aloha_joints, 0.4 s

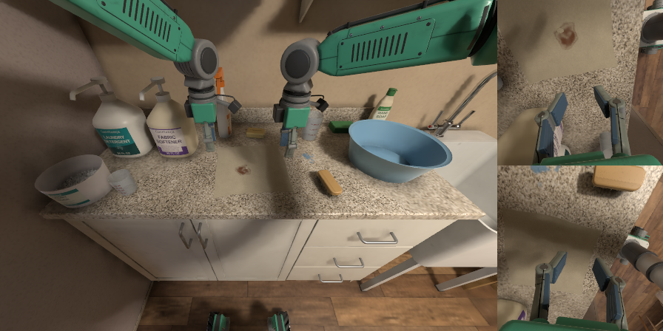R joints 120 19 63 91 -62 -75 -34, 521 -110 1049, 0 0 -100, -100 -9 0, 43. L joints 138 -2 27 85 -21 -56 -51, 549 113 1049, 1 0 -100, -100 -10 -1, 44. Torso joints 327. Base. Head 0 42. Camera 128 -1 1337, 74 0 -67, 0 -100 0
[2.401, -0.029, 0.467, 1.487, -0.359, -0.984, -0.899, 0.38, 2.091, 0.340, 1.098, 1.594, -1.075, -1.307, -0.595, 0.37, 0.327, 0.000, 0.000, 0.000, 0.001, 0.733]

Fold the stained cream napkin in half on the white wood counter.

[2.308, -0.061, 0.455, 1.398, -0.366, -0.973, -0.906, 0.38, 2.000, 0.286, 1.060, 1.387, -1.084, -1.301, -0.736, 0.37, 0.327, 0.000, 0.000, 0.000, 0.000, 0.733]
